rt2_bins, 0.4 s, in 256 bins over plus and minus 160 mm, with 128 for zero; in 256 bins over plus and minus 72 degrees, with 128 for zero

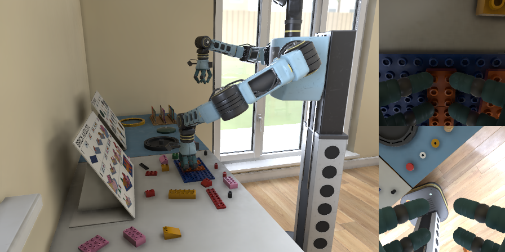R 421 -340 317, 0 0 -100, -34 -94 0, 22, tips 19 -19 109, 19 19 109, -19 20 109, -19 -20 109. L 461 93 7, -1 0 -100, 33 -94 0, 14, tips 19 15 108, 19 -16 108, -19 -16 109, -19 15 108. Base. Camera 336 1191 511, 10 -96 -27, -99 -10 -1

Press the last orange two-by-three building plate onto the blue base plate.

0 128 128 128 128 128 128 205 128 128 128 128 128 128 128 128 128 128 128 128 129 128 146 128 128 128 196 128 134 129 128 123 129 128 123 129 128 134 129 128 128 128
